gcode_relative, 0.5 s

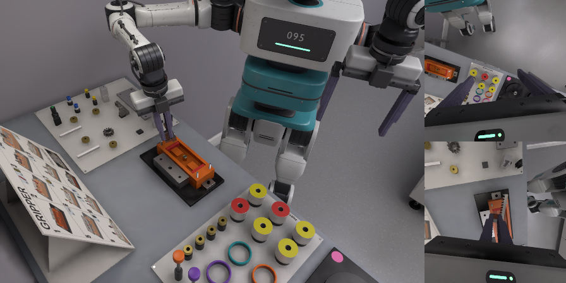R 403 -290 970, -9 10 -99, -67 73 14, 12. L 407 167 1174, 0 0 -100, 0 100 0, 128. Base. Camera 1012 -13 1613, -69 -15 -71, -29 95 8

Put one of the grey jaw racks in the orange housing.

T1 G91 G1 X19.4 Y70.2 Z-1.3 A-4.1 B-3.8 C12.3 S0.0
